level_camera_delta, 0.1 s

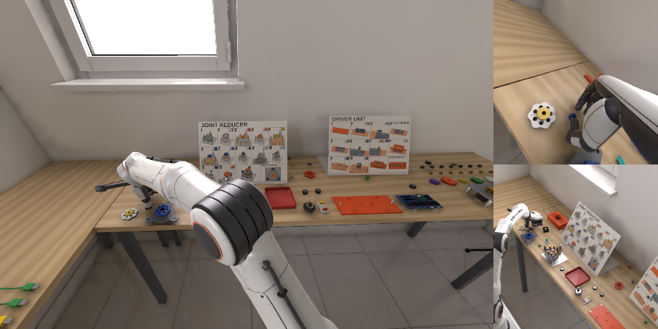R -414 573 568, -6 100 1, -42 -3 91, 10, tips 24 44 155, 25 89 157, 9 62 103, -14 57 91, -31 56 81. Base. Camera 586, 0 56 83, 100 0 0

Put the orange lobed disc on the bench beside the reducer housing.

R499487500500500500499t500499500i500499500m500500502r500500503l501500502 B500500500
